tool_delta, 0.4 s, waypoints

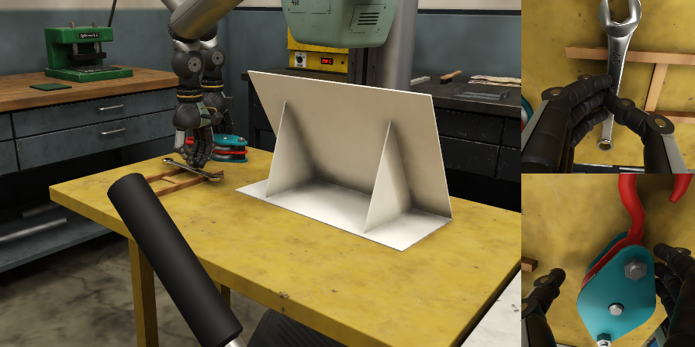R -125 367 1335, 1 100 -1, 32 1 95, 101, tips 0 -60 145, 23 58 146, 0 59 146, -23 58 146. L -162 364 1176, 1 100 1, -67 2 -74, 0, tips 0 4 141, 23 -5 145, 0 -10 148, -23 -5 145. Base. Camera 1263, 0 32 95, 100 0 0

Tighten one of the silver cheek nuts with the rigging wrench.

R562541499507458534499t500500500i500500500m500500500r500499501 L499499500500500500529t500521504i500484502m500488499r500484502 B500500500
